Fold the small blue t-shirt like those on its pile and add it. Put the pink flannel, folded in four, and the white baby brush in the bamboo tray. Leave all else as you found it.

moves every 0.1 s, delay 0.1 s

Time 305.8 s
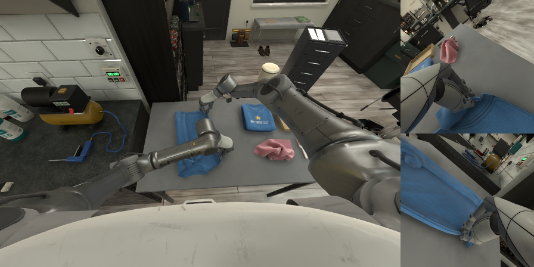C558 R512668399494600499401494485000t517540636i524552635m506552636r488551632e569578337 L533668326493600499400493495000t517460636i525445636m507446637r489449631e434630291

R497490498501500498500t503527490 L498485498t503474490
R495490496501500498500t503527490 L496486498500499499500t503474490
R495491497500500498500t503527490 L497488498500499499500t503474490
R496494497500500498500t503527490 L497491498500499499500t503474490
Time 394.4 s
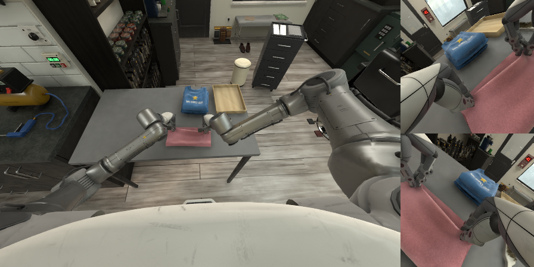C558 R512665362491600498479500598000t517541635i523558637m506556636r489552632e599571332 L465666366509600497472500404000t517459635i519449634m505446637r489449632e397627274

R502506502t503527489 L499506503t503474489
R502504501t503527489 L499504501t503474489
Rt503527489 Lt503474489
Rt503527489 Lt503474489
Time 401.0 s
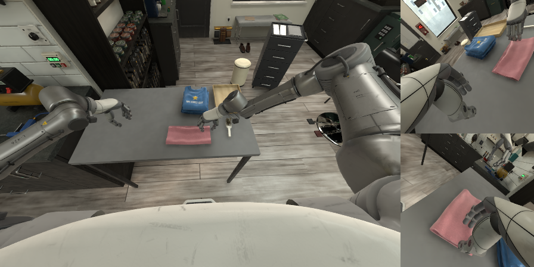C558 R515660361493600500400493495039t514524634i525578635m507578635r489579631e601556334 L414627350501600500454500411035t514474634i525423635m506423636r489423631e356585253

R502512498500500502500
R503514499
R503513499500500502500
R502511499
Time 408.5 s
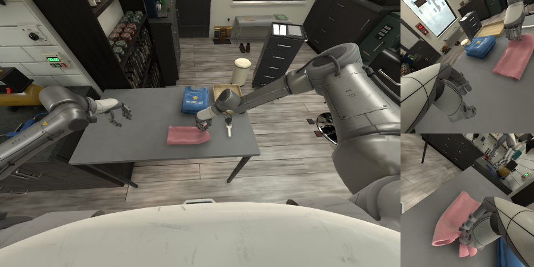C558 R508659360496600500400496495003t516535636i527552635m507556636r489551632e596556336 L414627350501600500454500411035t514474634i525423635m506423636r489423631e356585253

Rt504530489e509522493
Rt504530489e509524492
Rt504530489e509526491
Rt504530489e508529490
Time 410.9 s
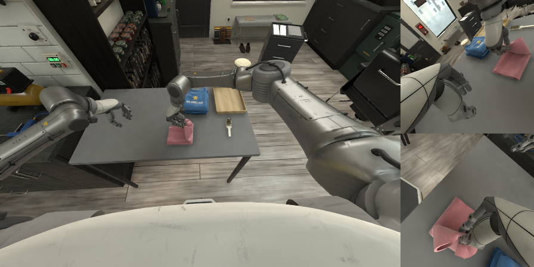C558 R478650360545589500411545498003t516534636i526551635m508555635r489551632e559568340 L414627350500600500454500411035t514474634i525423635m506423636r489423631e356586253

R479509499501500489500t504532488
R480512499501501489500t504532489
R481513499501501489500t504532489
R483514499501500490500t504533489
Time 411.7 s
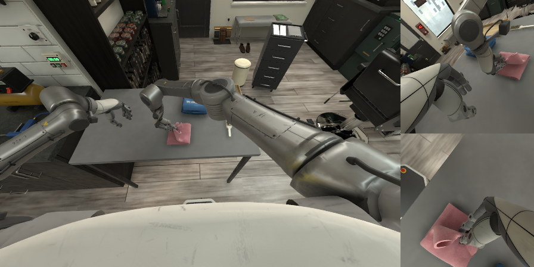C558 R465660361568573499427568499002t516534636i526551635m507554635r489551632e520574328 L415627350500600500454500411035t514474634i525423635m506423636r489423631e357586253

Rt504533488m500492496
Rt504533488
R501498499501500500500t504533488
Rt504533488
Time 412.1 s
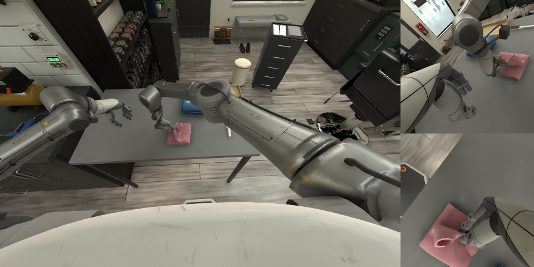C558 R465661361569572499428569500002t516534636i526551635m507554636r489551632e517575326 L415627350500600500454500411035t514474634i525423635m506423636r489423631e357586253

R501499498t504533488m499492496
R500503498t504533488
R498507498t504533488
R497508498t504533488
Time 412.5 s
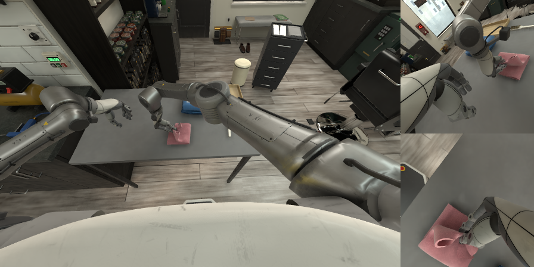C558 R464662361570572500428570500002t516534636i526551635m507554636r489551632e517576326 L415627350501600500454500411035t514474634i525423635m506423636r489423631e357586253

R497507497t504533488
R499504498t504533488
Rt504533488
Rt504533488
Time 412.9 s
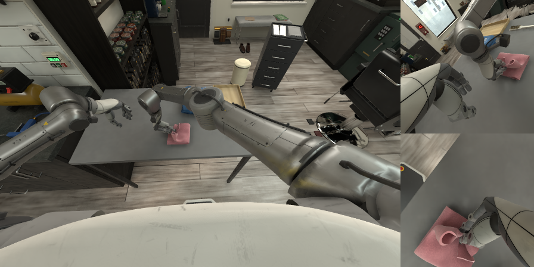C558 R463665361570572499428570500002t516534636i526551635m507554636r489551632e512578322 L415627350501600500454500411035t514474634i525423635m506423636r489423631e357586253

Rt504533488
Rt504533488
Rt504533488
R502498497t504533488
Rt504533488
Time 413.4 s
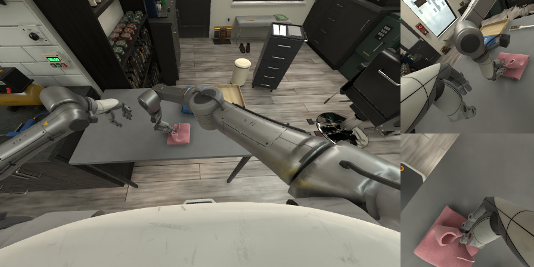C558 R463665361569572500428569500002t516534636i526551635m507554636r489551632e512578322 L415627350501600500454500411035t514474634i525423635m506423636r489423631e357586253

Rt504533488
R503498498t504533488
Rt504533488
Rt504533488
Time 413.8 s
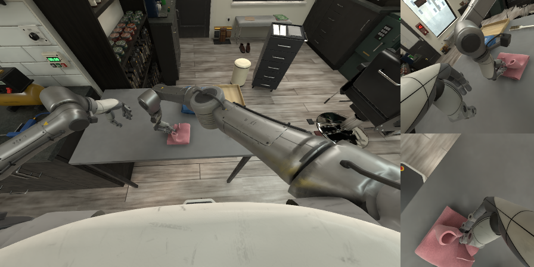C558 R463665360569572500428569500002t516534636i526551635m507554636r489551632e513578323 L415627350501600500454500411035t514474634i525423635m506423636r489423631e357586253

R501499498500500501500t504529490i496492497m499495497r500503500
R500498496500500503500t501513495i499505500m500507499r500508500
R499498496500500506500t499496498i499519502m500515500r500519500
R499497497500500508500t498489498i499521500m500519500r500519500
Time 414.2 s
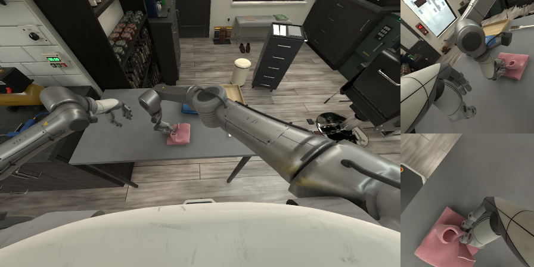C558 R463665360568573500427568500004t516536636i526554636m507556636r489554631e515578324 L415627350501600500454500411035t514474634i525423635m506423636r489423631e357586253

R498497498500500511500t498486499i499520499m499517500
R496497499500500513500t499492500i499511499m500510500r500509500
R495498499500500514500i500505500
R494499498500501515500
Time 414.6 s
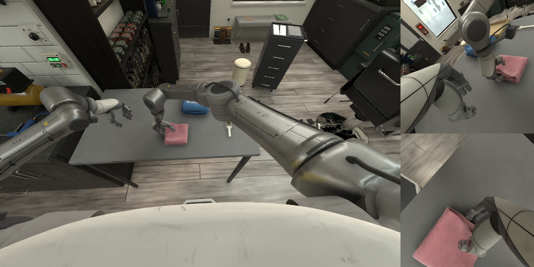C558 R460664360555584500416555500037t514524634i525577635m506577635r489575632e524577330 L415627350501600500454500411035t514474634i525423635m506423636r489423631e357586253

R494500498500501515500t500501500
R494501499500500515500m499500500
R494502498500500514500i499500500m500499500
R493502498499500513500
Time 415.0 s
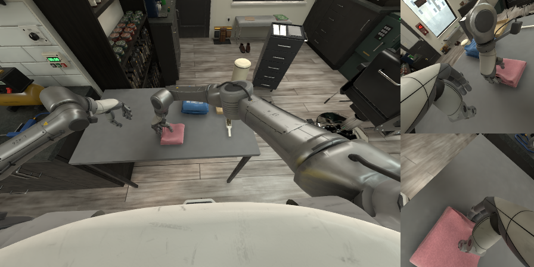C558 R456665359536593500407536500037t514525634i525577635m506577635r489577632e535579333 L415627350501600500454500411035t514474634i525423635m506423636r489423631e357586253

R492502498500500511500
R493502499500500509500i501500500
R494501499500500507500
R494500498500500504500
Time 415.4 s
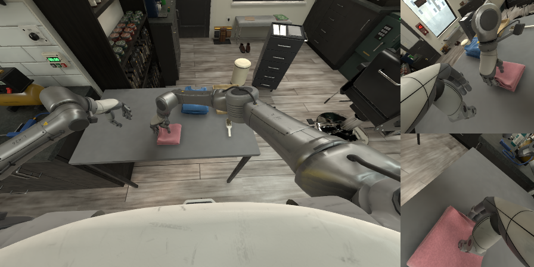C558 R452667359522598500402522500035t514525634i525576635m507576635r489577632e540584333 L414627350501600500454500411035t514474634i525423635m506423636r489423631e357586253

R494497498500500503500
R496491498500500503500
R500483499500500503500
R505475499500500504500
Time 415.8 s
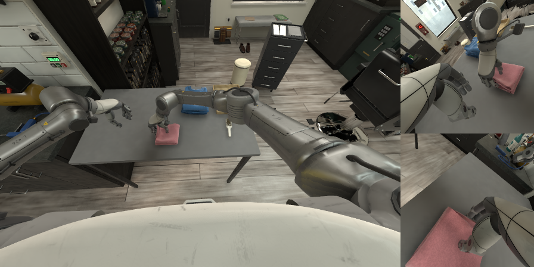C558 R449664359517598500402517500036t514525634i525577635m507576635r489577632e541585332 L415627350501600500454500411035t514474634i525423635m506423636r489423631e357586253

R511472499500500506500
R516472500500500508500
R514479500500500507500
R507490499
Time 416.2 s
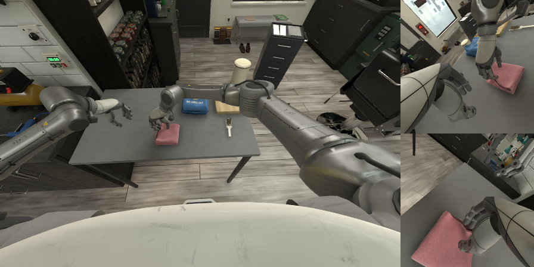C558 R453654359508600501400508500036t514525634i525577635m507576635r489577632e551581336 L415627350501600500454500411035t514474634i525423635m506423636r489423631e357586253

hold
hold
hold
hold
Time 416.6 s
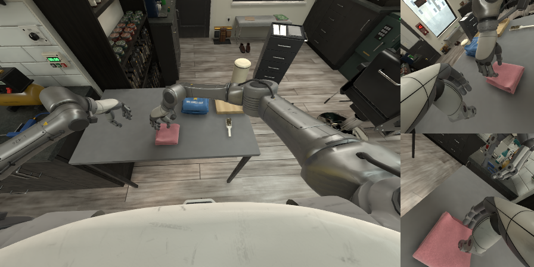C558 R453653359507600500400507500036t514525634i525577635m507576635r489577632e554581336 L414627350501600500454500411035t514474634i525423635m506423636r489423631e357586253

hold
R502499500
hold
hold
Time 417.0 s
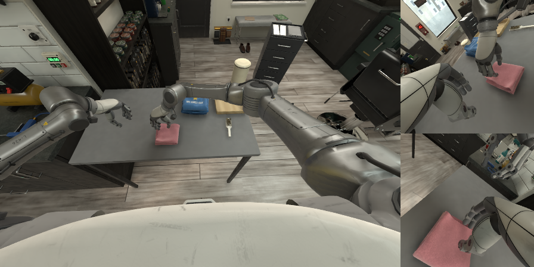C558 R453653359507600500400507500036t514525634i525577635m507576635r489577632e554581336 L414627350500600500454500411035t514474634i525423635m506423636r489423631e356586253

Rm500501500
R498500498t499496500i500504500m500504500r500504500
R495501497500500499500t499493500i500507500m500508500r500507500
R492503496500499498500t499493500i500507500r500507500
R489505496
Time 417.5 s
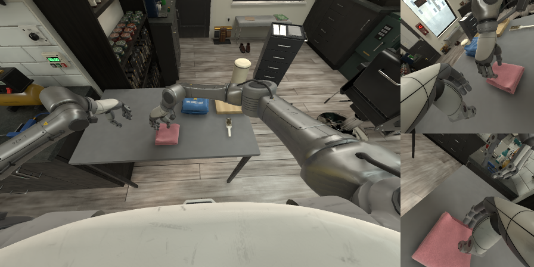C558 R452653359507600500400507500043t514521634i525580635m507580635r489581632e553581336 L414627350500600500454500411035t514474634i525423635m506423636r489423631e356586253

R488508497500499498500
R489510497500499498500
R491512497501499498500
R493514497501500499500
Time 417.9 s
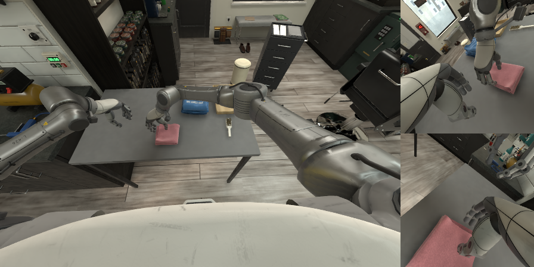C558 R447657358511599499401511499051t513517634i525584635m507584635r489585632e545582334 L414627350500600500454500411035t514474634i525423635m506423636r489423631e357586253

R496515498
R499515498
R501514498
R501513499
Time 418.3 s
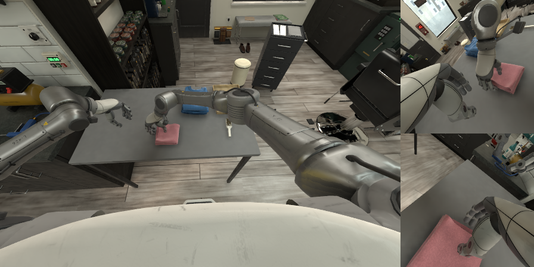C558 R445663358512599500401512499051t513517634i525584635m507584635r489585632e541586332 L415627350500600500454500411035t514474634i525423635m506423636r489423631e357586253

R501510499
R501507499
R501503499
hold
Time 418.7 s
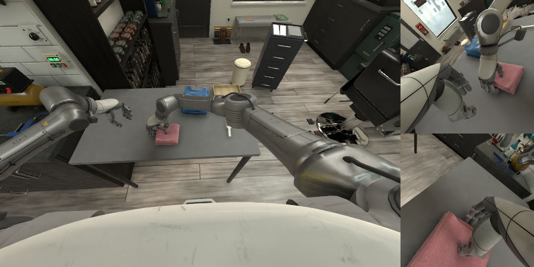C558 R445668358512599500401512499051t513517634i525584635m507584635r489585632e540589330 L415627350501600500454500411035t514474634i525423635m506423636r489423631e357586253

hold
R502500499500500499500t500503500i500499500m500499500r500498500
R503500499500500498500t501506500i500495500m500495500r500495500
R504500499500500498500r500495500
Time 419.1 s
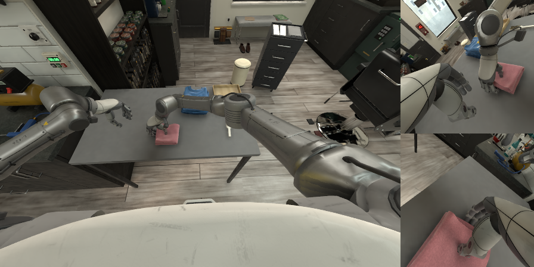C558 R445668358513599500401513499050t513518634i525584635m507584635r489584632e539589330 L414627350501600500454500411035t514474634i525423635m506423636r489423631e357586253

R504500499500500498500t501505500i500495500m500495500r500495500
Rt501505500i500495500m500495500r500494500
R503501499500500498500i500495500m500495500r500494500
R504501499t501505500i500495500m500495500r500494500
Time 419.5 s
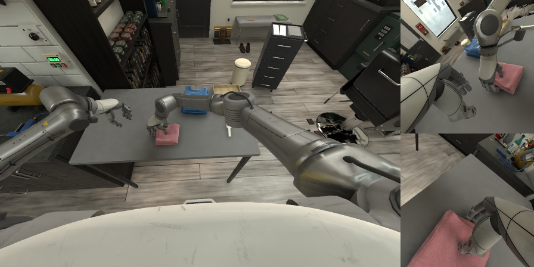C558 R446668358516599500401516499039t514522634i525577635m507577635r489576632e538588331 L414627350501600500454500411035t514474634i525423635m506423636r489423631e357586253

R504500499500500498500t501505500i500495500m500495500r500494500
R504500499500500498500t501505500i500495500m500495500r500494500
R503500499500500498500t501505500i500495500m500495500r500494500
R503500499500500498500t501505500i500495500m500495500r500494500
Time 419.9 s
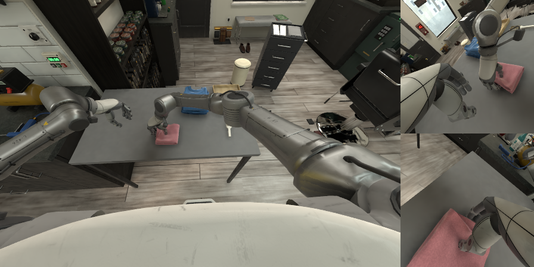C558 R447668358519598500402519499029t514526634i525571635m507571635r489569632e537587331 L414627350501600500454500411035t514474634i525423635m506423636r489423631e357586253

R504500498t501506500i500495500m500495500r500494500
R504500498500500498500t501506500i500494500m500495500r500494500
Rt501506500i500494500m500495500r500494500
R503500499500500498500t501507500i499494500m500494500r500494500
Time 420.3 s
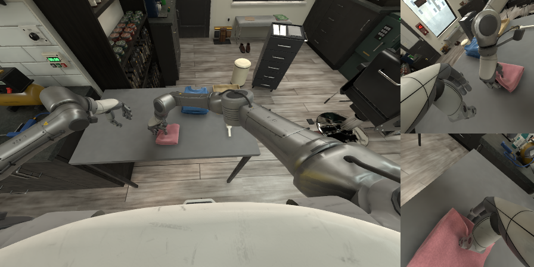C558 R448668358522597500403522499019t515530635i525565636m507565636r489562632e536586331 L414627350500600500454500411035t514474634i525423635m506423636r489423631e357586253

R504500499500500498500t501508499i499493499m500494499r500494499
R504501498500500498500t501503499i499492499m500493499r500493499
R504501498500500498500i500492499m500493499r500494499
Ri500492499m500493499
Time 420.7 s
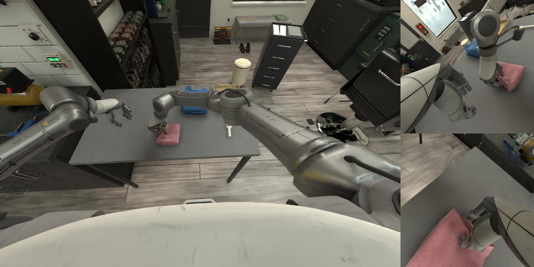C558 R449668358525597500403525499014t515531635i525561636m507561636r489556632e536585331 L415627350501600500454500411035t514474634i525423635m506423636r489423631e357586253

Ri500492498m500493499
Rm499493499
Rt502517496i498493497m499496497r500499500
Rt503529492i496488495m499493496
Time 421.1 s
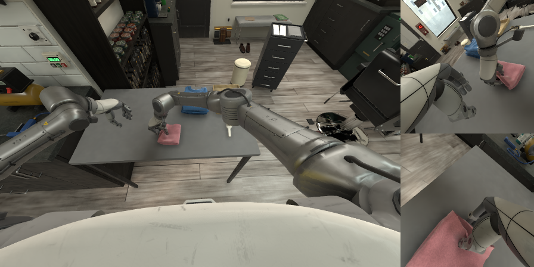C558 R449668358526597500403526499013t514526635i526555636m507555637r489552631e535585331 L415627350501600500454500411035t514474634i525423635m506423636r489423631e357586253

Rt505537487i495484493m499491494
Rt504536488
Rt504534488i496483493
Rt504534487m500490495
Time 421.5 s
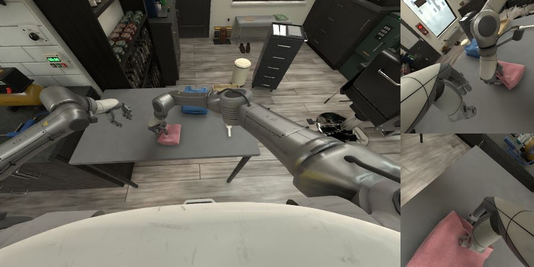C558 R449668358526597500403526498009t515530635i525554636m506556636r489552632e535585331 L414627350500600500454500411035t514474634i525423635m506423636r489423631e357586253

R502497499t504535487i496482492m500489495
R502494499500500501500t504535487
R503491499500500502500t504535487m499488495
R504488499t504536487
